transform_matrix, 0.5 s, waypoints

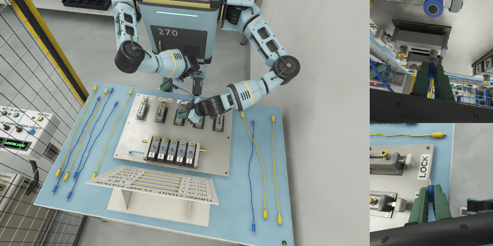R 239 -66 63, 19 -68 -71, -96 -27 0, 11. L 408 59 81, -13 -71 -70, 98 -18 0, 11. Base. Camera 945 153 911, -51 -7 -86, -15 99 1
right matrix: 0.190 -0.962 0.194 0.239 -0.679 -0.272 -0.682 -0.066 0.709 -0.003 -0.705 0.063; gripper: 0.011
left matrix: 0.127 0.984 -0.125 0.408 0.683 -0.178 -0.708 0.059 -0.719 0.004 -0.695 0.081; gripper: 0.011
base: 0.000 0.000 0.000

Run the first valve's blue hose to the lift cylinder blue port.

right matrix: 0.191 -0.962 0.193 0.239 -0.680 -0.272 -0.681 -0.066 0.708 -0.001 -0.706 0.063; gripper: 0.000
left matrix: 0.127 0.984 -0.121 0.409 0.691 -0.176 -0.701 0.060 -0.711 0.006 -0.703 0.065; gripper: 0.000
